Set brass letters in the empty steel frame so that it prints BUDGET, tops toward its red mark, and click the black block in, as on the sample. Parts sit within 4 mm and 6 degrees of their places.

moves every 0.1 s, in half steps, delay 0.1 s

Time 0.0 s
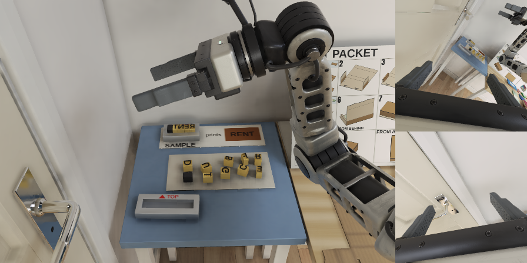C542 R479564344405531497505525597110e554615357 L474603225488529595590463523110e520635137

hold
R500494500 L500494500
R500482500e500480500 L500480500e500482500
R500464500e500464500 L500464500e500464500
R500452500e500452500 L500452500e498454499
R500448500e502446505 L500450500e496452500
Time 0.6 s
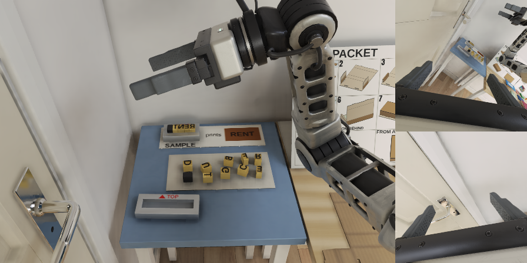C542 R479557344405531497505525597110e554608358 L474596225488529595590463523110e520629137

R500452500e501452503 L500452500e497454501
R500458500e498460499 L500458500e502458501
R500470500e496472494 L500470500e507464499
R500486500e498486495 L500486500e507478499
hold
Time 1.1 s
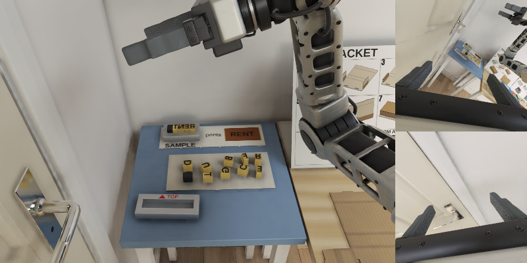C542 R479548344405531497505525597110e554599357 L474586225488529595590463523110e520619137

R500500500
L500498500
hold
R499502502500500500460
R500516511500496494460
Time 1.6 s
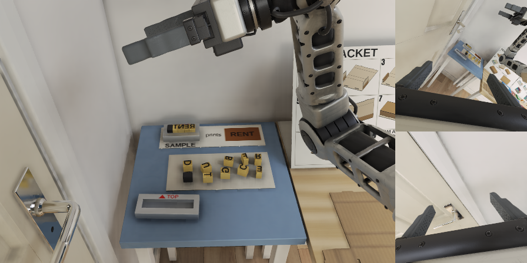C542 R479548345405531497505525597108e554599357 L474586225488529595590463523110e520619137

R500534522501492487460
R501556539503486482460
R502576553506480474463
R507588561506474470500
R510592565508472466500
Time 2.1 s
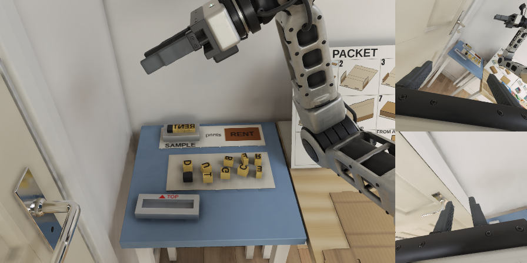C542 R479564356414549485495521598031e556603356 L474586225488529595590463523110e520619137

R513594566510470467500e530484511
R517594568513470469500e532472516
R523592568515468469500e537460520
R526590567517464470500e529452519
R529590564519462471500
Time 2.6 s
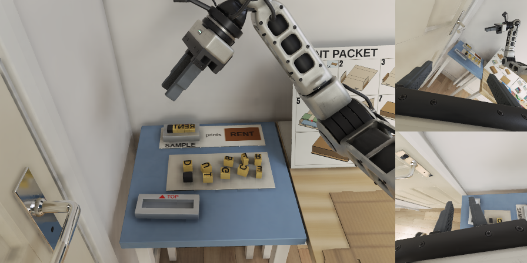C542 R484587372436571470474516595031e562598358 L474586225488529595590463523110e520619137

R533590562521462472500
R538592559522460473500
R543590557523458475500
R547590553525456476500
R549592549526454479500
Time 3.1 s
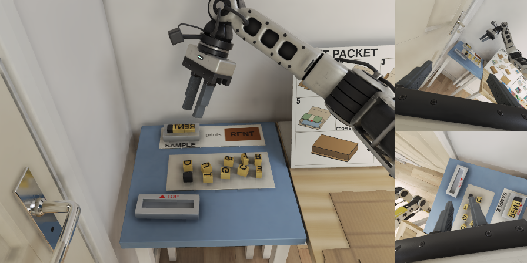C542 R495614389472591469440509579031e564583362 L474586225488529595590463523110e520618137

R552594541529452482500
R553596533531450483500
R552600520530448485500
R548596514531448489500
R543584507527456492500
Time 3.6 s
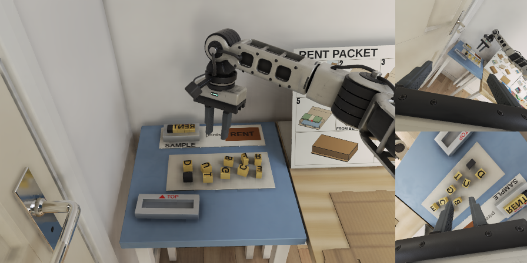C542 R507637396495599485413503549031e567586362 L474586225488529595590463523110e520618137

R532566502521464496500
R520544500514476497500e524534489
R512528498509486499500
R505514498504492500500
hold
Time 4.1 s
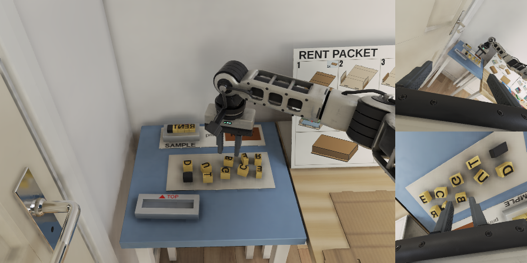C542 R514651397500600500403500526031e575597359 L474586225488529595590463523110e520619137

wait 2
R499502502
R498508504
R498512504
R499512502
R500510500
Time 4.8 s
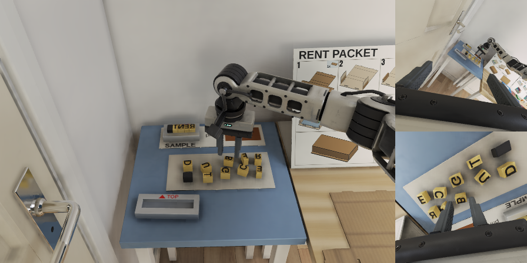C542 R514653397500600500403500526031e575597359 L474586225488529595590463523110e520619137

R500512500
R500512500
R500512500
R500512500
R500512500
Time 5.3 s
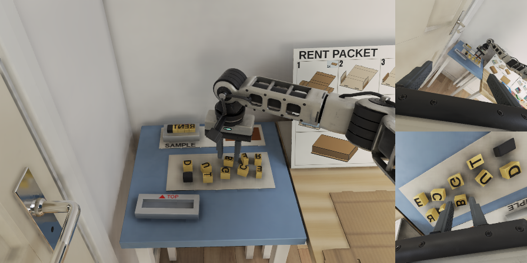C542 R514656397500600500403500526031e574598358 L474586225488529595590463523110e520619137

R500512500
R500510500
R500506500
hold
hold
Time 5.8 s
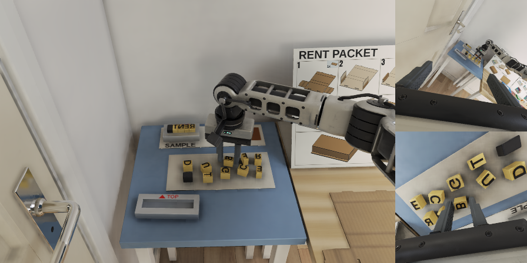C542 R514658397500600500403500526031e574598358 L474586225488529595590463523110e520619137

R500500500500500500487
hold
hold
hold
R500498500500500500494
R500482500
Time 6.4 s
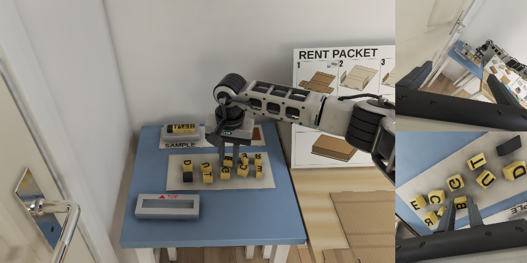C542 R514658397500600500403500526023e574598358 L474586225488529595590463523110e520619137

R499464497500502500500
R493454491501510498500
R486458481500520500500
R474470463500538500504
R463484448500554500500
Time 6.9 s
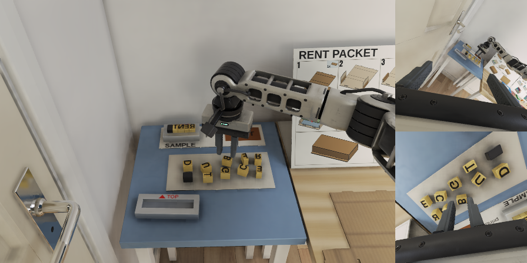C542 R511648393500600500409500541018e574596359 L474586225488529595590463523110e520619137

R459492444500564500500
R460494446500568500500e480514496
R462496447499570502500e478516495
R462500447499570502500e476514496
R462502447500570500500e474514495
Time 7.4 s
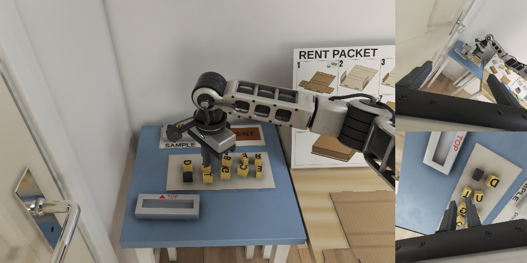C542 R500647378500600500449500586018e569598358 L474586225488529595590463523110e520618137

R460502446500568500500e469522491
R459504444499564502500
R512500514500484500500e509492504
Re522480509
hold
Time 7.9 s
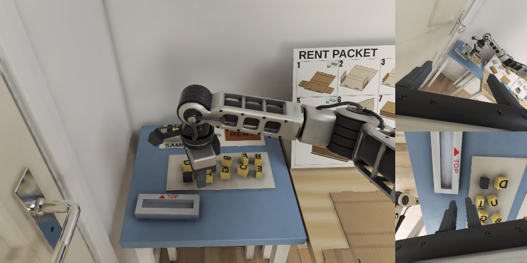C542 R498647375501600501466499594018e567600358 L474586225488529595590463523110e520618137

R498500499
hold
R504498506500496500513
R512496518500488500500
R521492533500474500500
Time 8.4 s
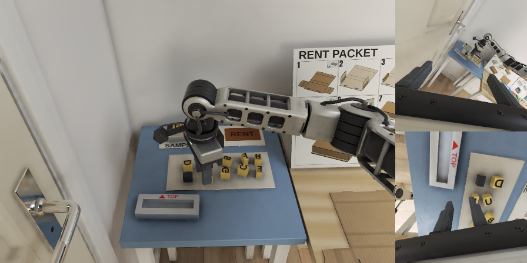C542 R498647376500600501462499592031e568599358 L473586225488529595590463523110e520618137

R531494546500458500500
R538498555500444500500
R539502558500436500500
R539506558498432499500
R537512557498434499500
